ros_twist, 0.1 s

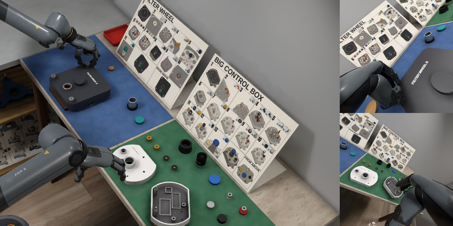R 465 -317 1095, 0 0 -100, 100 0 0, 96, tips 17 -13 122, 29 106 123, 6 107 125, -18 107 121. L 586 368 926, 0 0 -100, -100 9 0, 25, tips 17 -25 124, 25 -67 125, 6 -67 124, -13 -40 67. Base. Camera 291 -1117 2180, 30 64 -71, 93 -35 8

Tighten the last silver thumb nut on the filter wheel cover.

right_twist: {linear: {x: 0.000, y: 0.000, z: 0.000}, angular: {x: 0.00, y: 0.00, z: 0.00}}
right_gripper: {position: 0.096}
right_thumb: {thumb_x: 0.000, thumb_y: 0.000, thumb_z: 0.000}
right_index: {index_x: 0.000, index_y: 0.000, index_z: 0.000}
right_middle: {middle_x: 0.000, middle_y: 0.000, middle_z: 0.000}
right_ring: {ring_x: 0.000, ring_y: 0.000, ring_z: 0.000}
left_twist: {linear: {x: 0.000, y: 0.000, z: 0.000}, angular: {x: 0.00, y: 0.00, z: 0.00}}
left_gripper: {position: 0.014}
left_thumb: {thumb_x: 0.000, thumb_y: 0.000, thumb_z: 0.000}
left_index: {index_x: 0.000, index_y: 0.000, index_z: 0.000}
left_middle: {middle_x: 0.000, middle_y: 0.000, middle_z: 0.000}
left_ring: {ring_x: 0.000, ring_y: 0.000, ring_z: 0.000}
cmd_vel: {linear: {x: 0.000, y: 0.000}, angular: {z: 0.00}}
